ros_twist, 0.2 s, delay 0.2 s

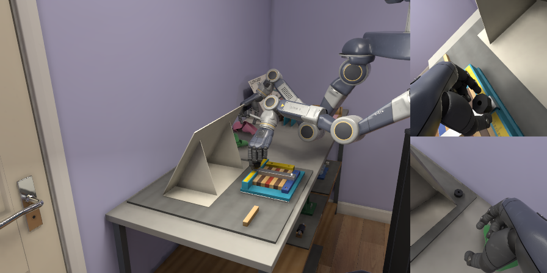R 421 -486 164, 11 24 -97, 91 -42 0, 26, tips 15 18 125, 15 75 125, 6 43 74, -10 40 66, -21 39 60. L 491 -183 84, 0 0 -100, -74 -67 0, 23, tips 15 -20 124, 15 -73 125, 6 -43 74, -10 -40 66, -21 -39 59. Base. Camera 903 924 596, -18 -93 -32, -98 20 -4

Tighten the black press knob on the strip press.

right_twist: {linear: {x: 0.000, y: -0.002, z: -0.001}, angular: {x: 0.00, y: 0.00, z: 0.00}}
right_gripper: {position: 0.027}
right_thumb: {thumb_x: 0.000, thumb_y: 0.000, thumb_z: 0.000}
right_index: {index_x: 0.000, index_y: 0.000, index_z: 0.000}
right_middle: {middle_x: 0.000, middle_y: 0.000, middle_z: 0.000}
right_ring: {ring_x: 0.000, ring_y: 0.000, ring_z: 0.000}
right_little: {little_x: 0.000, little_y: 0.000, little_z: 0.000}
left_twist: {linear: {x: 0.002, y: -0.001, z: -0.004}, angular: {x: 0.00, y: 0.00, z: -0.11}}
left_gripper: {position: 0.016}
left_thumb: {thumb_x: 0.000, thumb_y: -0.005, thumb_z: 0.000}
left_index: {index_x: 0.000, index_y: 0.013, index_z: 0.000}
left_middle: {middle_x: 0.000, middle_y: 0.000, middle_z: 0.000}
left_ring: {ring_x: 0.000, ring_y: 0.000, ring_z: 0.000}
left_little: {little_x: 0.000, little_y: 0.000, little_z: 0.000}
cmd_vel: {linear: {x: 0.000, y: 0.000}, angular: {z: 0.00}}
